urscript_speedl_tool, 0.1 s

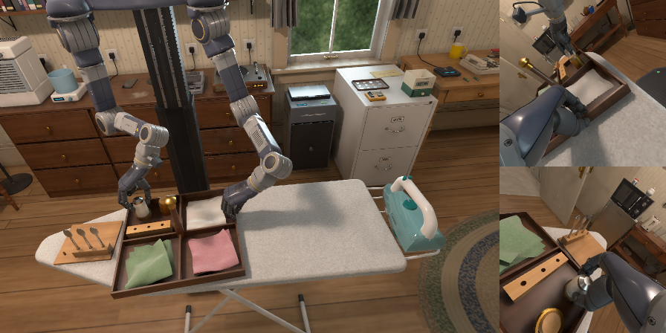R -398 705 680, 7 99 -12, -87 0 -49, 33, tips 16 23 125, 24 70 125, 7 72 125, -10 43 56, -22 42 51. L -87 743 673, -14 99 -1, 99 14 7, 1, tips 15 -40 124, 21 -55 126, 4 -55 125, -13 -54 122, -28 -51 108. Base. Camera 1649, -3 64 77, 100 5 0

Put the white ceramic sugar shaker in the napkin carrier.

speedl(in_tool([0.002, 0.002, 0.010, 0.00, 0.00, 0.00]), a=5) # right
rq_move(207) # right
set_thumb([-0.005, -0.015, 0.005]) # right
set_index([0.000, 0.010, 0.000]) # right
set_middle([0.000, 0.000, 0.000]) # right
set_ring([0.000, 0.000, 0.000]) # right
set_little([0.000, 0.000, 0.000]) # right
speedl(in_tool([0.000, 0.000, 0.000, 0.00, 0.00, 0.00]), a=5) # left
rq_move(255) # left
set_thumb([0.000, 0.000, 0.000]) # left
set_index([0.000, 0.000, 0.000]) # left
set_middle([0.000, 0.000, 0.000]) # left
set_ring([0.000, 0.000, 0.000]) # left
set_little([0.000, 0.000, 0.000]) # left
set_base([0.000, 0.000, 0.00])
